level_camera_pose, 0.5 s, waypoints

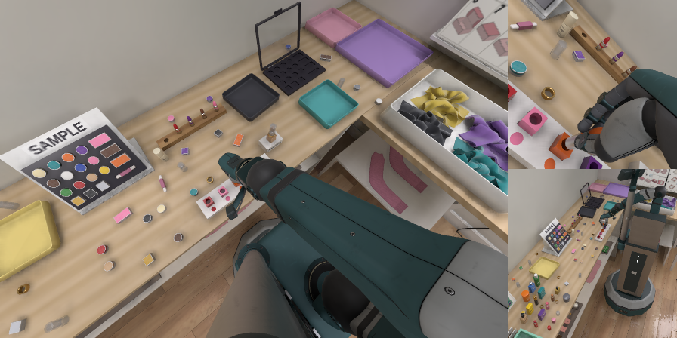R -59 508 173, 0 100 0, -64 0 77, 4, tips 15 38 124, 21 53 124, 3 60 125. Base. Head 52 69. Camera 606, 0 93 36, 100 0 0
R485627293500600500436500577004t500500500i500500500m500500500 B500500500 E500500

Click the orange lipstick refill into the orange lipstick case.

R485629293500600500436500577000t499514495i500497499m502488494
